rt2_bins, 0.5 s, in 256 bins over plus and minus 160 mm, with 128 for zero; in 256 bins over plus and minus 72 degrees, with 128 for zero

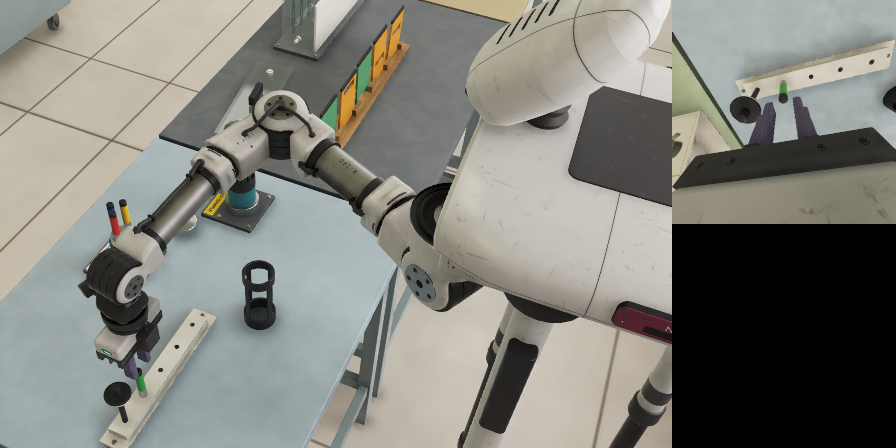R 673 200 119, 0 0 -100, -3 -100 0, 26. Base. Camera 152 759 1205, 23 -66 -72, -93 -37 5

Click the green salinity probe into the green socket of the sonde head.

0 129 128 105 128 128 128 195 128 128 128
